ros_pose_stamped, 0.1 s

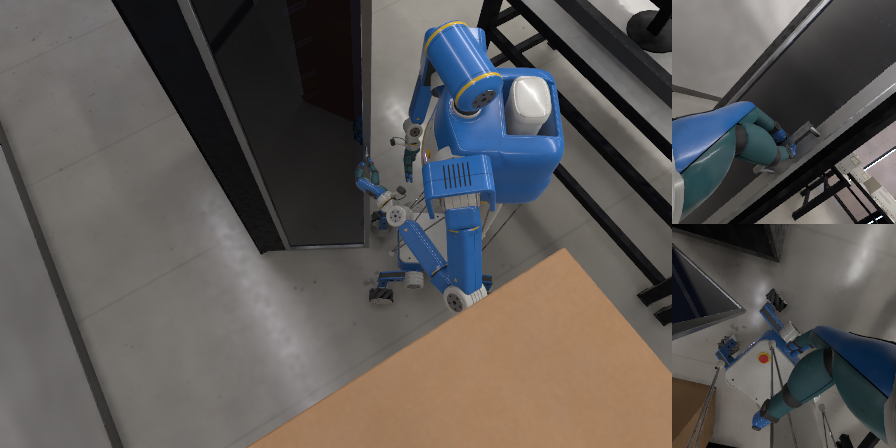R 144 -181 556, -9 91 -40, 1 -40 -92, 96, tips 15 -12 123, 21 106 124, 4 106 125. L 317 -4 1003, 2 -100 0, -100 -2 0, 0, tips 15 -45 124, 21 -51 125, 6 -48 122. Base. Camera 294 839 2457, 7 -39 -92, -100 -5 -6
right_pose: {position: {x: 0.1435, y: -0.1814, z: 0.5557}, orientation: {x: -0.836, y: -0.026, z: 0.034, w: 0.547}}
right_gripper: {position: 0.0960}
right_thumb: {thumb_x: 0.0150, thumb_y: -0.0120, thumb_z: 0.1231}
right_index: {index_x: 0.0212, index_y: 0.1056, index_z: 0.1242}
right_middle: {middle_x: 0.0041, middle_y: 0.1063, middle_z: 0.1253}
left_pose: {position: {x: 0.3174, y: -0.0041, z: 1.0029}, orientation: {x: 0.506, y: -0.495, z: 0.503, w: 0.496}}
left_gripper: {position: 0.0000}
left_thumb: {thumb_x: 0.0155, thumb_y: -0.0449, thumb_z: 0.1236}
left_index: {index_x: 0.0213, index_y: -0.0513, index_z: 0.1250}
left_middle: {middle_x: 0.0063, middle_y: -0.0478, middle_z: 0.1224}
base: {forward: 0.0000, left: 0.0000, turn_left: 0.000}

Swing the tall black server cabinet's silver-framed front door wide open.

right_pose: {position: {x: 0.1442, y: -0.1816, z: 0.5553}, orientation: {x: -0.836, y: -0.026, z: 0.035, w: 0.547}}
left_pose: {position: {x: 0.3242, y: 0.0558, z: 1.0030}, orientation: {x: 0.493, y: -0.506, z: 0.495, w: 0.506}}
left_thumb: {thumb_x: 0.0205, thumb_y: -0.0797, thumb_z: 0.1027}
left_index: {index_x: 0.0186, index_y: -0.0263, index_z: 0.1112}
left_middle: {middle_x: 0.0053, middle_y: -0.0411, middle_z: 0.1183}
base: {forward: 0.0000, left: 0.0001, turn_left: 0.000}
